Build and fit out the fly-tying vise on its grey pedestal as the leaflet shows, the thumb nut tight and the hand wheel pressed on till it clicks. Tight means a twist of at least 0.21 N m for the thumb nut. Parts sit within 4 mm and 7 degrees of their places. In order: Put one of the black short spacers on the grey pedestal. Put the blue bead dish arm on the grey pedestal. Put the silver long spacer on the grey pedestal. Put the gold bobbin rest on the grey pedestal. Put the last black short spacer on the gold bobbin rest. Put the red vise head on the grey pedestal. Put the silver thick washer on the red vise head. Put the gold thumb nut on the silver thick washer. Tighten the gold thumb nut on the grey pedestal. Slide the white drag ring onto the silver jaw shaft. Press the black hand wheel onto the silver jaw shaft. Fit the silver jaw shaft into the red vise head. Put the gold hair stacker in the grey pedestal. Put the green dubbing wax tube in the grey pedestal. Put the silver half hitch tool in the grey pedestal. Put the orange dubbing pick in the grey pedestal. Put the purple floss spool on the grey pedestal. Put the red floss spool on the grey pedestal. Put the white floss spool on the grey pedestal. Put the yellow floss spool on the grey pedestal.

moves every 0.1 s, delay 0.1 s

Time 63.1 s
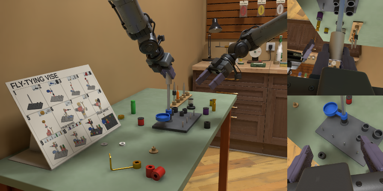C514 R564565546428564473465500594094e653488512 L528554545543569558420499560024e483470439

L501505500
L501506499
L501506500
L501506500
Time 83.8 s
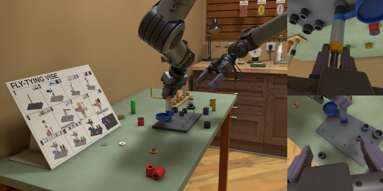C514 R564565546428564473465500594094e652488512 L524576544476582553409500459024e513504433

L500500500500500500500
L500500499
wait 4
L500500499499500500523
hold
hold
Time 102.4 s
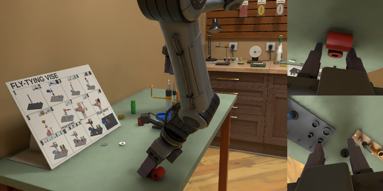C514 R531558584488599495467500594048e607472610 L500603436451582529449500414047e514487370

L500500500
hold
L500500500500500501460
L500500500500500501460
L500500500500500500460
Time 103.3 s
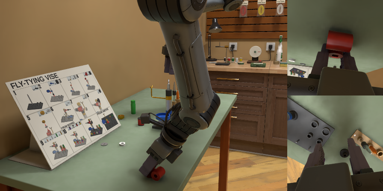C514 R531557584488599496467500594048e607473610 L500603436450582529449500414025e514488370

hold
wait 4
L500491500
L500480500
L500470499
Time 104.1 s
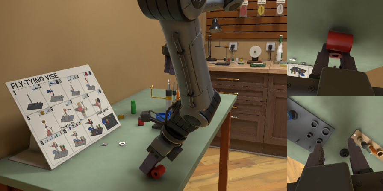C514 R531557584488599496467500594048e607473610 L500600436450582529449499414025e514487369

L501463500
L502460505e495480486
L503461512
L503467523
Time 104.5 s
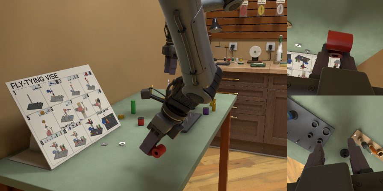C514 R531558583488599495467500594048e607473610 L501584437450582529449500414025e512478363

L505473532500499500500
L507480536
L508484538500499500500
L508485539
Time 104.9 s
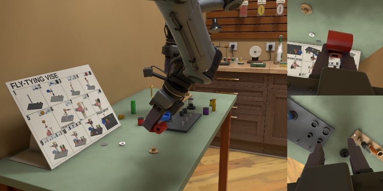C514 R531557584488599496467500594048e607473610 L503573451450582528450499413025e510480365

L509485541500499500500e491521534
L508485541
L508485540500499500500
L508486539500498500500
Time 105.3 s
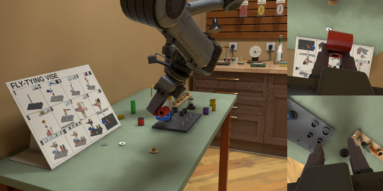C514 R531557584488599496467500594048e607473610 L507566469450582528451500413025e507489379

L508488541
L508487542e483505559
L507486542500499500500e479495558
L507485540
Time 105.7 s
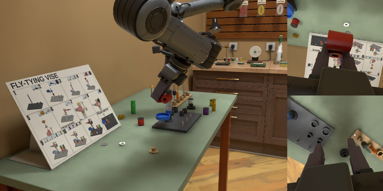C514 R531558584488599496467500594048e607473610 L511560487450582527453500412025e501494402

R500500500 L509486538500499500500
L511487537
L509488538500499500500
L509488539
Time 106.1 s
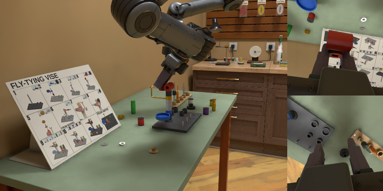C514 R531557584488599496467500594048e607473610 L514554504449582526454500411025e497493422

L510487539500499500500
L510486539
L510487540501499500500
L510492540e523507531
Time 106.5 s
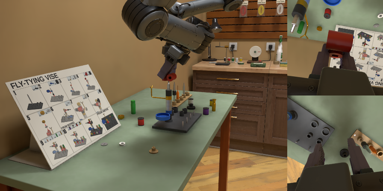C514 R531557584488599496467500594048e607473610 L518549522448582525456499410025e502495436

L509497538500499500500
L508503533
L506507527
L504508521
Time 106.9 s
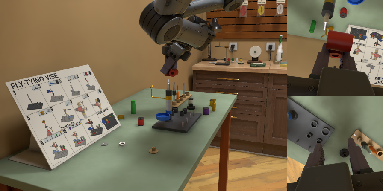C514 R531558584488599496467500594048e607473610 L521548538448582524457499410025e513499449

L503507515
L502505508
L501503502
L500503499
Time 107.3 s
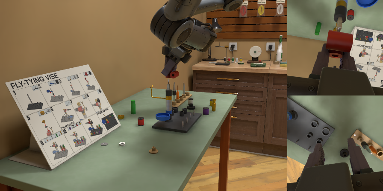C514 R531558584488599496467500594048e607473610 L523551544448582525457500410025e521502452

hold
L500501500
hold
hold
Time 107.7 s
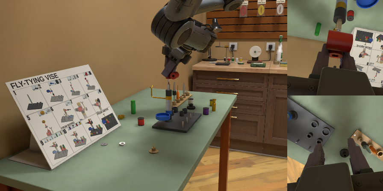C514 R531558584488599496467500594048e607472610 L523552543448582525457500410025e521502452

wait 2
L500501500
L500502500
L500503499
L500504499
L500505500
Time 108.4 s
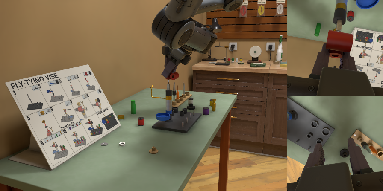C514 R531558584488599496467500594048e607472610 L523553543448582525457500410025e522503451

L501505500
L501505500
L500505500
L500505500
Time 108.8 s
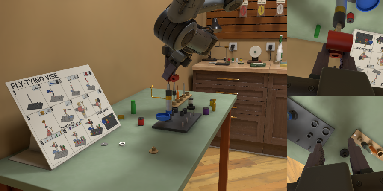C514 R531558584488599496467500594048e607472610 L523555543448582525457500410025e523504451

L500505500
L500505500
L499504500
L499503500
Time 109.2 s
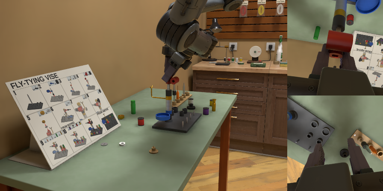C514 R531558584488599496467500594048e607472610 L523558543448582525457500410025e525505450

L500503500
L500504500
L500505500
L500505500
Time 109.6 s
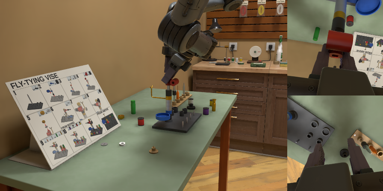C514 R531558584488599496467500594048e607472610 L522559543448582525457500410025e526505449

L501506500
L500506500
L501506500e508504498
L501506500
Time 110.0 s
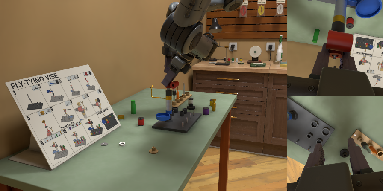C514 R531558584488599496467500594048e607472610 L523562543448582525457500410025e528506449

L501505500
L500504500
L500503500
L500502500
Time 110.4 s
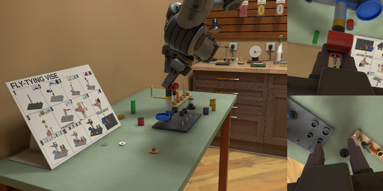C514 R531558584488599496467500594048e607473610 L523564543448582525457500410025e530507449

L500502499
L500503499
hold
L500500500
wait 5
L500500500500500500517
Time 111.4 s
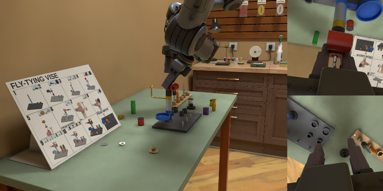C514 R531558584488599496467500594048e607473610 L523564543448582525457500410025e530507449

hold
hold
hold
hold
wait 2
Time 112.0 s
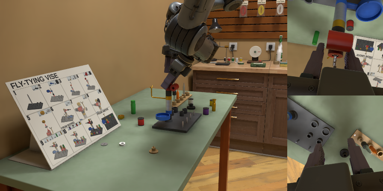C514 R531558584488599496467500594048e607472610 L523564543448582525457500410042e530507449

hold
L505493497
L508485494
L506480487500498498500
L501480479500495495500
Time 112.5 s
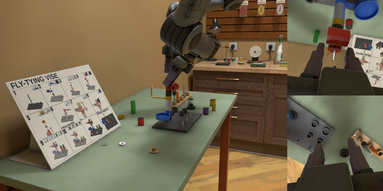C514 R531558584488599496467500594048e607472610 L525560541448582525457500410042e527506449

L488494475499492493500
L476510475499490492500
L469517477499489491500
L455524470497486492500
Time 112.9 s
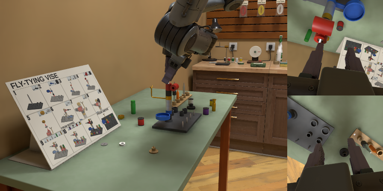C514 R532557584488599496467500594048e607472610 L522557534457588522467507406043e523507442

L457522470497487492500
L469516477499488491500
L469516478499488492500e525508491
L468517477499489492500
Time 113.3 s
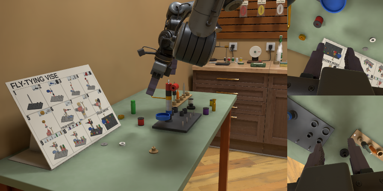C514 R531557584488599496467500594048e607473610 L504567520466593511487506401042e533513431

L469518478499489491500
L468519477499489492500
L468517476500489492500
L469516474500489491500
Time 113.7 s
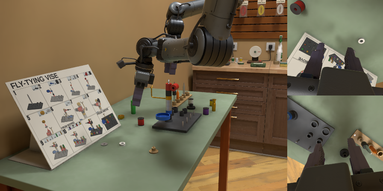C514 R531558584488599496467500594048e607472610 L490575510478597505505506400042e543515431

L470516475499489491500
L470515477499489492500
L470516479499489492500
L471519481499490492500
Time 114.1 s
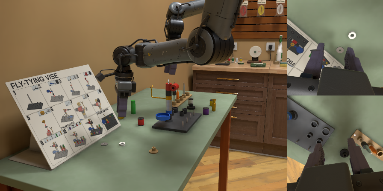C514 R531558584488599496467500594048e607472610 L477582499491600501522503403042e544514436

L473525483500492494500e482494513
L477530486500494496500e480494507
L484531490500497498500
L488528496e482494505
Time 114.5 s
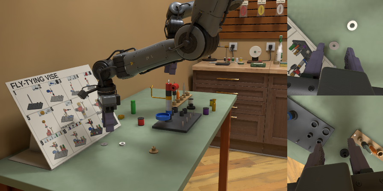C514 R531558583488599496467500594048e607472610 L466594492500600500533500406042e537511442

L492523498
L493516497
L497510499
L500505501
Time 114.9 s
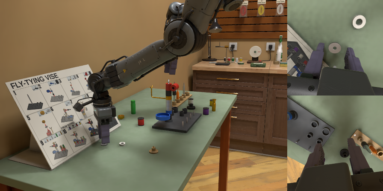C514 R531558584488599496467500594048e607472610 L462603491500600500533500406042e530509445

L500502500
L499501500
hold
hold
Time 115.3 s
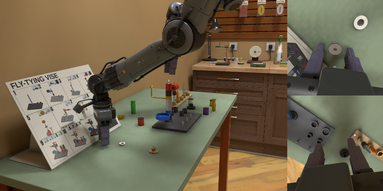C514 R531557584488599496467500594048e607472610 L462604491500600500533501406042e529508445

hold
L500501499500499500494
L500503499
L500504499499500499500
hold
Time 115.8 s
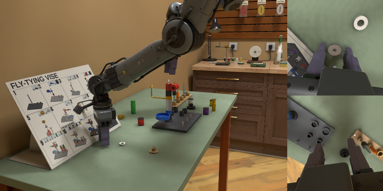C514 R531558584488599496467500594048e607472610 L462605491500600500534500406036e528508445

L499501500500500500500
L500502500
L500502501
L500502501
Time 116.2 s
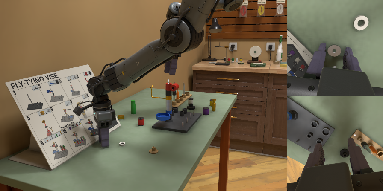C514 R531558584488599496467500594048e607472610 L462606491500600500534500406036e527507446

hold
L500501499
hold
L500501500
L500501500
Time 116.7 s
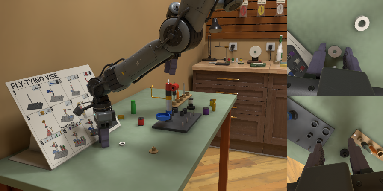C514 R531558584488599496467500594048e607472610 L462606491500600500534500406035e527507446

L500500500
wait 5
L500500500500500500464
hold
hold
hold
hold
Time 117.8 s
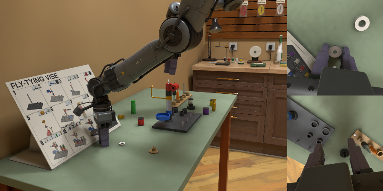C514 R531558584488599496467500594048e607472610 L462606491500600500534500406025e527507446

hold
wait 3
Le497501494
Le494501489
Le492501488
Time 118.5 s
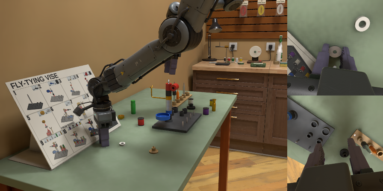C514 R531557584488599496467500594048e607472610 L462606491500600500534500406024e526507445

L500500500e490500489
Le489498491
L500500500e488496493
Le487495494
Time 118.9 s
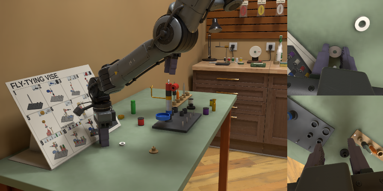C514 R531557584488599496467500594048e607472610 L462606491500600500534500406024e522507440

Le486494495
Le485493496
Le485492498
Le484490500
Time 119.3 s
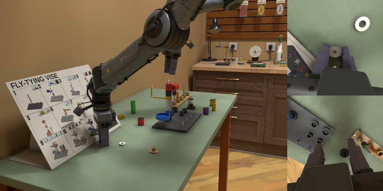C514 R531558584488599496467500594048e607472610 L462606491500600500534500406024e516504438

Le484489502
Le485489504
Le486488506
Le487487507
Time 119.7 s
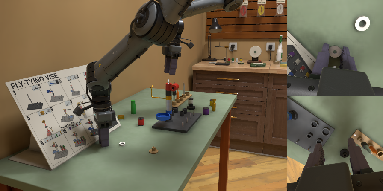C514 R531558584488599496467500594048e607473610 L462606491500600500534500406024e509500439

Le488488509
Le490488510
Le491488511
Le493489512
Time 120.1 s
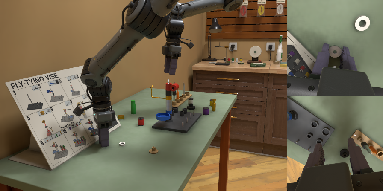C514 R531557584488599496467500594048e607472610 L462606491500600500534500406024e504495442

Le495490512
Le497490513
Le498492513
Le499493512
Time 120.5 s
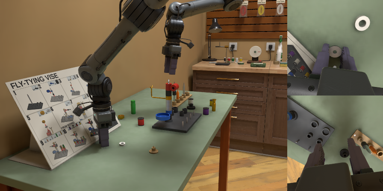C514 R531557584488599496467500594048e607472610 L462606491500600500534500406024e502490447

Le500494510
L500494500
L501485499
L502475498
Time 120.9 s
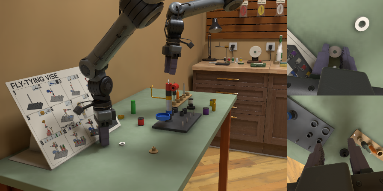C514 R531557584488599496467500594048e607473610 L462604491500600500534500406024e500488449

L506465500500501500500e478490464
L511462504500504500500
L516465508500508499500
L521472513500512499500
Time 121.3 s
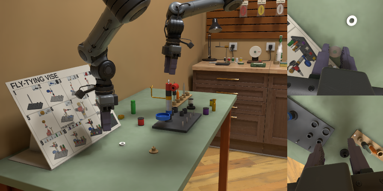C514 R531557584488599496467500594048e607472610 L466590491500600500530500405024e491485433

L523479517500514500500e494491503
L523484518500514500500
L523485517500514499500
L523486517500514499500
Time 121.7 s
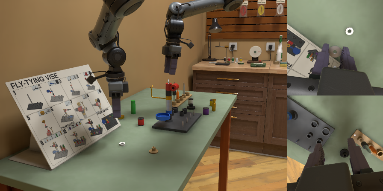C514 R531557584488599496467500594048e607472610 L476580499500600500509500400024e489481433

L523485518500514500500
L523484518500514500500
L524484518500514500500
L523484518500514500500
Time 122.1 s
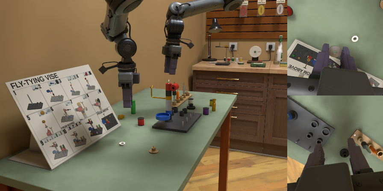C514 R531558584488599496467500594048e607472610 L486574507500600500488500401024e489479437

L523484518500514500500e498487520
L522485518500514500500e496479523
L521485518500514500500e497479524
L522485518500514499500e499480524
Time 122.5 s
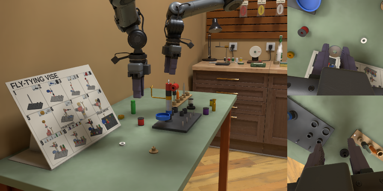C514 R531557584488599496467500594048e607472610 L496567515499600500466500406024e488474446

L523484517500514499500e501480524
L523483517500514500500e503479524
L523484517500514500500e504479524
L523484515500514500500
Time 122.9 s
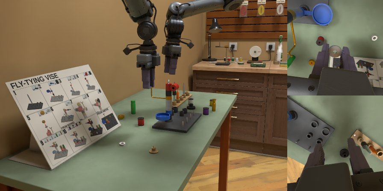C514 R531557584488599496467500594048e607472610 L506560523500600500447500415024e488464456

L523483513500515500500
L525485517500514500500
L527489524500511500500
L526495526500508500500
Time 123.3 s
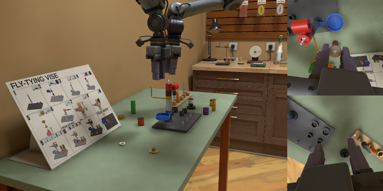C514 R531558584488599496467500594048e607472610 L516553530500600500430500429024e491459465

L521502523
L515506518
L510506515500500500500e516507512
L506504510e511510506
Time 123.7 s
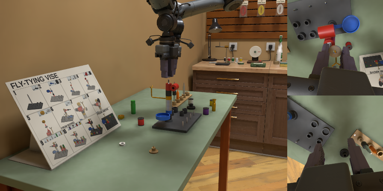C514 R531558584488599496467500594048e607472610 L525554540500600500426500432024e500459475

L503504504
L500503501
L499502500
L500501500
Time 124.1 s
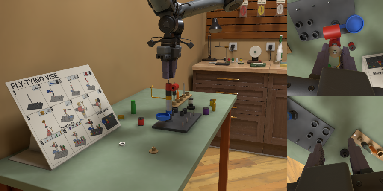C514 R531557584488599496467500594048e607473610 L526555542500600500426500432024e503462477

hold
hold
hold
L500501500e501505498
L500502501
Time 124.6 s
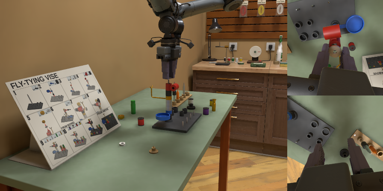C514 R531557584488599496467500594048e607473610 L526556542500600500426500432024e503462477

L500503501
L501503500e502505499
L501503500
L500503500
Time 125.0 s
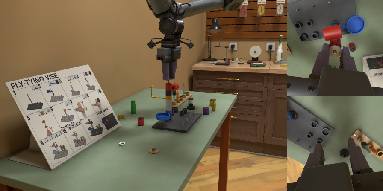C514 R531557584488599496467500594048e607472610 L526557542500600500426500432024e504464477

L500504499
L500505499
L500506500e503507499
L500506500
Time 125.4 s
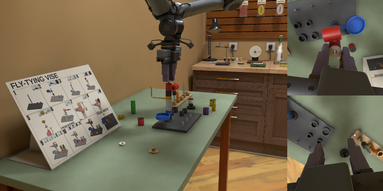C514 R531558584488599496467500594048e607472610 L526559542500600500426500432024e504465477

L500505501
L500499500
hold
hold
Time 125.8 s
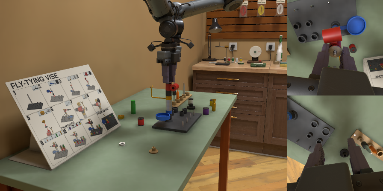C514 R531557584488599496467500594048e607472610 L526559542500600500426500432024e505467476

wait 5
L500501501
L500502501
L500502500
L499502500
